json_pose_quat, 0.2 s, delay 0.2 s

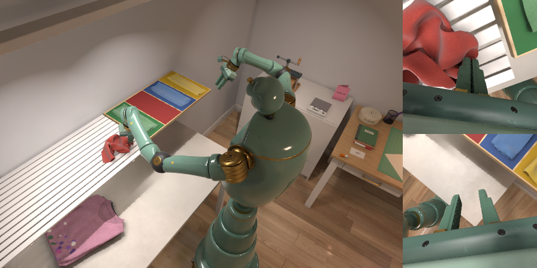R 420 -275 1370, 32 38 -87, 77 -64 0, 30. L 612 236 1200, 17 -6 -98, -61 -79 -6, 2. Base. Camera -221 912 2302, 37 -61 -70, -81 -58 8
{"right": {"position": [0.420, -0.275, 1.370], "rotation": [0.110, -0.875, -0.410, -0.233], "gripper": 0.030}, "left": {"position": [0.612, 0.236, 1.200], "rotation": [0.001, 0.941, -0.326, 0.091], "gripper": 0.002}, "base": [0.000, 0.000, 0.000]}

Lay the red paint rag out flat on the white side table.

{"left": {"position": [0.611, 0.238, 1.216], "rotation": [0.007, 0.943, -0.317, 0.098], "gripper": 0.000}}
